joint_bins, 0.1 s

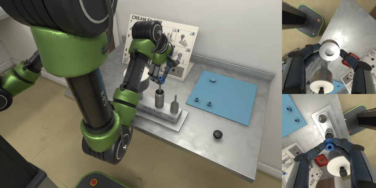R joints -5 -7 130 -17 -87 -158, 447 -220 235, 0 0 -100, -93 37 0, 20, tips 0 -17 145, 12 18 147, -12 21 147. L joints -32 -10 134 -32 -97 -136, 378 103 236, -1 0 -100, 91 40 0, 45, tips 0 34 145, 12 -29 147, -12 -28 147. Torso joints 816. Base. Camera -115 -448 754, 61 35 -71, 47 -88 -4

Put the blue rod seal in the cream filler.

128 128 127 128 129 129 9 128 128 128 128 128 128 128 128 128 128 128 128 128 128 128 60 128 128 128 128 128 128 128 128 128 128 128 128 128
